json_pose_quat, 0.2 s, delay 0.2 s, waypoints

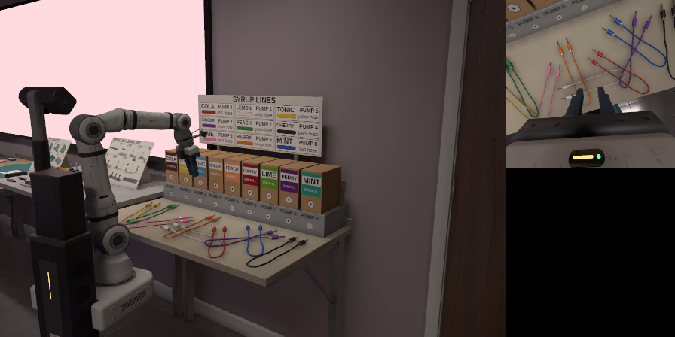R 414 -132 274, 24 -10 -97, -42 -91 -1, 27. Base. Camera -1030 -1123 639, 88 43 -20, 44 -90 0
{"arm": {"position": [0.414, -0.132, 0.274], "rotation": [0.023, 0.968, -0.214, 0.128], "gripper": 0.027}, "base": [0.000, 0.000, 0.000]}

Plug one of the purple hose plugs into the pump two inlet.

{"arm": {"position": [0.437, -0.251, 0.207], "rotation": [0.057, 0.938, -0.292, 0.179]}, "base": [0.001, 0.000, 0.000]}
